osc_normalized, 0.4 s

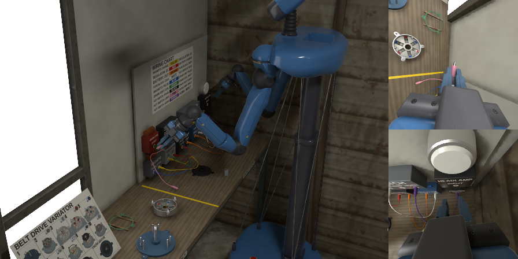R 541 -315 275, 57 8 -82, 14 -99 0, 26. L 459 559 317, 60 33 -73, 79 -10 60, 10. Base. Camera -502 2209 1256, 39 -82 -41, -90 -43 1

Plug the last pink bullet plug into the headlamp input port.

[0.000, 0.000, 0.000, 0.000, 0.000, 0.000, 0.44, 0.014, -0.003, 0.143, 0.268, 0.003, -0.307, 1.00, 0.000, 0.000, 0.000]
